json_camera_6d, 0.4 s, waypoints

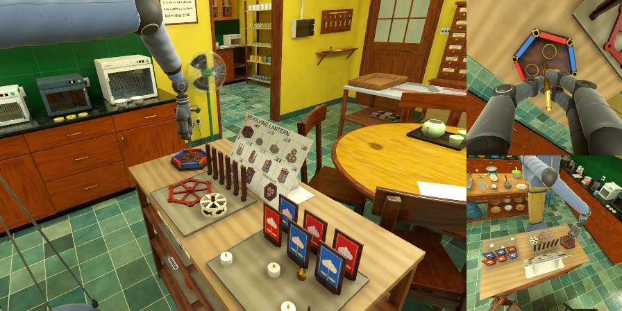R -232 -95 1398, 7 89 45, -26 45 -85, 0, tips 0 -9 175, 15 11 178, -15 3 175. Base. Camera 679, -5 -89 -45
{"arm": {"position": [-0.232, -0.095, 1.398], "rotation": [0.962, 0.063, -0.265, -0.265, 0.449, -0.853], "gripper": 0.000, "thumb": [0.000, -0.009, 0.175], "index": [0.015, 0.011, 0.178], "middle": [-0.015, 0.003, 0.175]}, "base": [0.000, 0.000, 0.000]}

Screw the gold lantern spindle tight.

{"arm": {"position": [-0.229, -0.097, 1.401], "rotation": [0.468, 0.367, -0.804, -0.882, 0.258, -0.395], "gripper": 0.000, "thumb": [0.000, 0.007, 0.166], "index": [0.015, -0.008, 0.170], "middle": [-0.015, -0.004, 0.171]}, "base": [0.000, 0.000, 0.000]}
